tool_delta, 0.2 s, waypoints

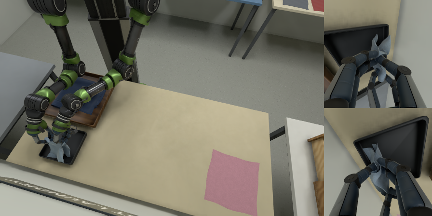R -591 913 275, 6 96 -27, 45 22 86, 0, tips 0 -9 147, 12 7 148, -12 7 148. L -502 893 264, -27 87 -41, -34 -48 -81, 0, tips 0 3 143, 12 -8 144, -12 -7 146. Base. Camera 1016, 3 88 47, 100 -3 0

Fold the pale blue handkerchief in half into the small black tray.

R496486494512497498501t500532480i500474486m500475486 L503521498503500499500t500477485i500513494m500522489 B500500500
